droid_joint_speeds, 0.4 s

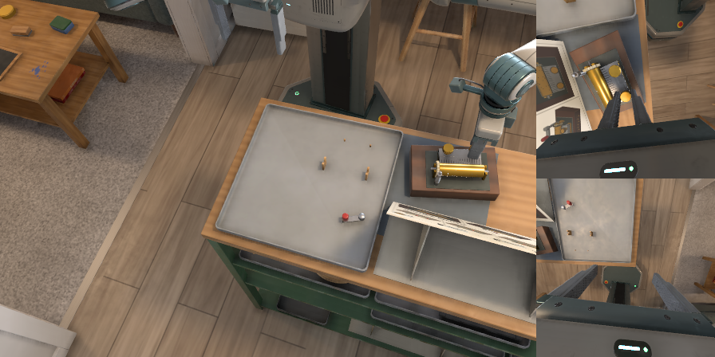R joints 111 10 -63 99 -62 115 -80, 442 11 1185, 0 0 -100, 0 -100 0, 128. L joints 46 94 -33 122 99 -99 -55, 386 533 942, 0 0 -100, -100 -9 0, 24. Torso joints 603. Camera 1069 470 1955, -37 -31 -87, -43 89 -14

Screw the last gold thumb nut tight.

[0.00, 0.00, 0.00, 0.00, 0.00, 0.00, 0.00, 0.00, -0.01, 0.00, 0.01, 0.00, 0.00, -0.01, -1.90, 0.84, 0.000]
